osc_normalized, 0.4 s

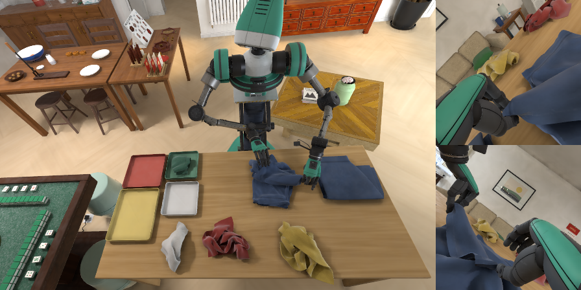R 494 13 103, 68 18 -71, 68 19 70, 33, tips 15 23 124, 21 71 125, 4 71 126, -12 71 121, -27 74 109. L 604 199 80, 17 -7 -98, -91 37 -18, 0, tips 15 -30 125, 19 -45 123, 5 -46 125, -12 -47 122, -28 -88 110. Base. Camera 1131 -152 1108, -61 -8 -79, -1 100 -9

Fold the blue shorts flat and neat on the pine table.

[-0.056, -0.036, 0.038, -0.016, 0.035, 0.041, 0.10, 0.000, 0.000, 0.000, 0.000, 0.000, 0.000, 0.000, 0.000, 0.000, 0.000, 0.000, 0.000, 0.000, 0.000, 0.000, -0.107, -0.019, 0.193, -0.025, -0.074, 0.014, 1.00, 0.000, 0.000, 0.000, 0.000, 0.000, 0.000, 0.000, 0.000, 0.000, 0.000, 0.000, 0.000, 0.000, 0.000, 0.000, 0.000, 0.000, 0.000]
